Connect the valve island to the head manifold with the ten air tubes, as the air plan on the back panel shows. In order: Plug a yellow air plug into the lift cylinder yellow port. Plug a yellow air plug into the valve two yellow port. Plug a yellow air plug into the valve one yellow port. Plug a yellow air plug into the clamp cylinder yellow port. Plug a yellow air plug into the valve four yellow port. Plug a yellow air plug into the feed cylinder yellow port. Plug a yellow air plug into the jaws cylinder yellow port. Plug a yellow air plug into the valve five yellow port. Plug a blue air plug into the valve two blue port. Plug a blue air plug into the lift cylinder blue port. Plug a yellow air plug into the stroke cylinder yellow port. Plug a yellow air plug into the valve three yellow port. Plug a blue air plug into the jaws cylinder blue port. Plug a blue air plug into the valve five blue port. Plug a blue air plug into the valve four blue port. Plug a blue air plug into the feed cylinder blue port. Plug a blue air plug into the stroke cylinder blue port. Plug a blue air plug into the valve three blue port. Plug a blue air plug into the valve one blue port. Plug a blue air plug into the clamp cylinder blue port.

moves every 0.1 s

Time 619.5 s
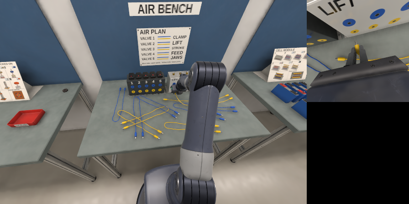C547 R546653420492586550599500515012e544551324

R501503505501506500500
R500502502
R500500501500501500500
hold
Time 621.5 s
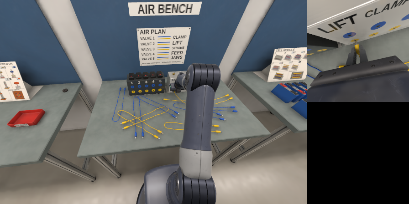C547 R546653427495586551599499511012e543555328

hold
R500499500
R500499502
R500499504
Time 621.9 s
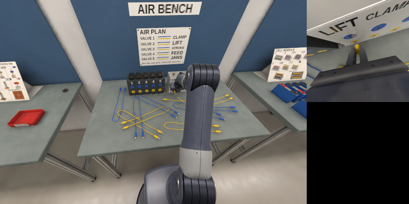C547 R545653427495586551599499511012e543556329

R500499505
R500499506
R500499506
R500499506
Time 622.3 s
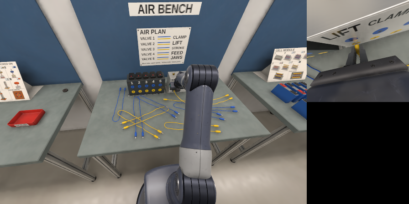C547 R545653429495586550599499511012e542557330

R500499508
R500499509
R500499510
R500499509
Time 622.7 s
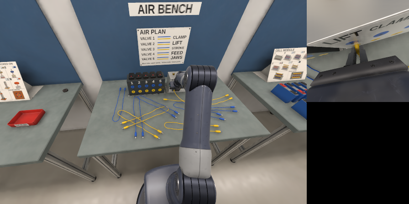C547 R545653431495587550599500511012e542558331

R500499511
R500499513
R501500501501500500500
hold
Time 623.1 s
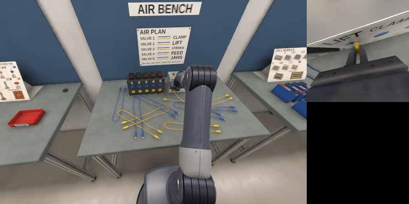C547 R545653430495587549599500511012e542558331

hold
hold
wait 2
R501499500502501500500
R501499499
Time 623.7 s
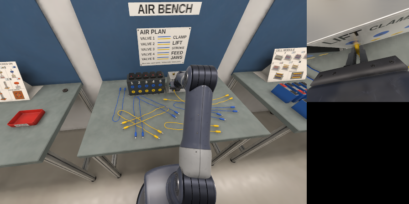C547 R545653430495586550599500511012e543558331

hold
hold
R501499499501500500513
hold
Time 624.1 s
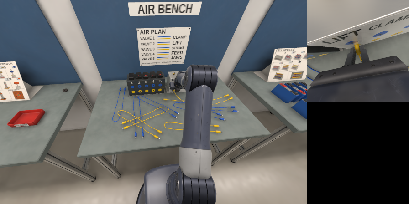C547 R545653430495586551599500511022e542557330

hold
hold
R501496496
R501491493
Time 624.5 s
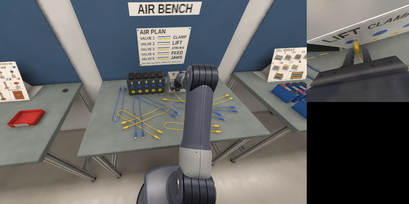C547 R545653430495586551599500511025e543557330

R500486489500496500500
R497484485500488500500
R494486482500479500500
R489492482500472500500
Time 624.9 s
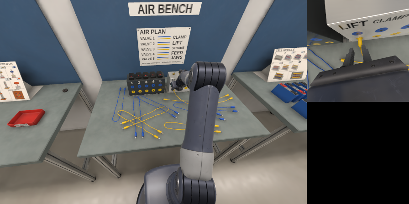C547 R544647424487586549596499527025e544552325

R485497484500467500500
R484501486500465500500
R484503487500464500500
R484504488500464500500
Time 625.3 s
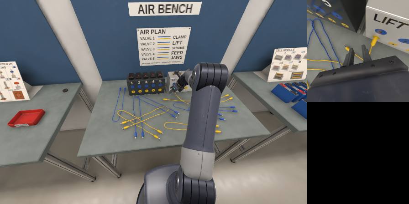C547 R537647418465586536571499571025e547553326

R484504489500465500500
R484506489500469500500
R485506490500474500500
R488505491500479500500
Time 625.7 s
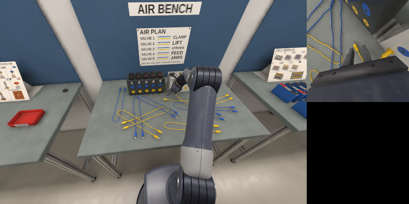C547 R530650413452587514527499596025e547559331

R491503493500485500500
R492503495500490500500
R494502496500494500500
hold
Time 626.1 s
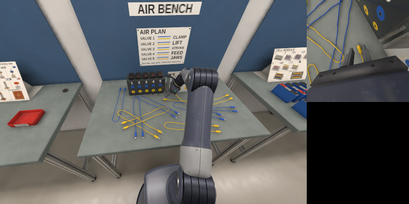C547 R527651412451587507514500599025e546562334

hold
R500499499
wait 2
R500506499500499500500
R499514500500498500500
